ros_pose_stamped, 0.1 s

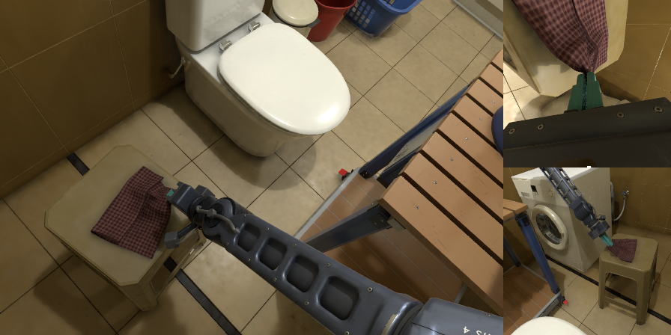R 615 484 575, 67 2 -74, 72 23 65, 3. Camera 426 635 1330, 14 -41 -90, -71 -68 20
pose: {position: {x: 0.6151, y: 0.4836, z: 0.5747}, orientation: {x: 0.578, y: 0.734, z: 0.229, w: 0.275}}
gripper: {position: 0.0033}

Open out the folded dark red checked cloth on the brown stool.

pose: {position: {x: 0.6125, y: 0.4836, z: 0.5807}, orientation: {x: 0.587, y: 0.728, z: 0.215, w: 0.282}}
gripper: {position: 0.0000}
